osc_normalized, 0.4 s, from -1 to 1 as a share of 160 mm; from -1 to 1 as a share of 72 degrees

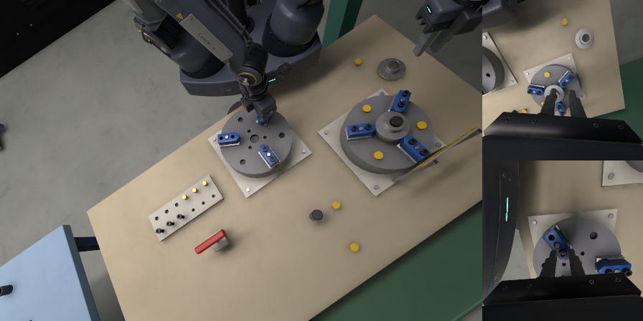R 287 14 133, 0 0 -100, 90 43 0, 24. L 303 399 292, 0 -1 -100, 0 100 -1, 24. Base. Camera 638 22 763, -31 -14 -94, 13 97 -19

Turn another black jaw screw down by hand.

[0.001, -0.002, -0.004, 0.005, -0.002, 0.716, 0.57, 0.000, 0.000, 0.000, 0.000, 0.000, 0.000, 0.56, 0.000, 0.000, 0.000]
